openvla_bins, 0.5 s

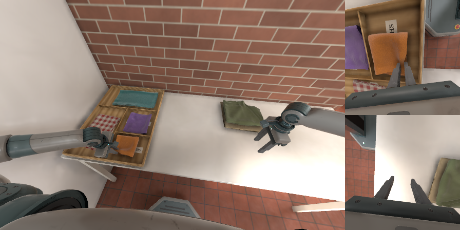R 465 160 668, 0 64 77, 14 -76 63, 60. L -354 223 776, 1 49 87, -4 87 -49, 13. Base. Head 8 50. Camera 1577, 0 -64 -77

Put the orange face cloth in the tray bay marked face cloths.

128 128 128 128 128 128 120 129 128 128 130 128 127 13 128 128 128 128 128
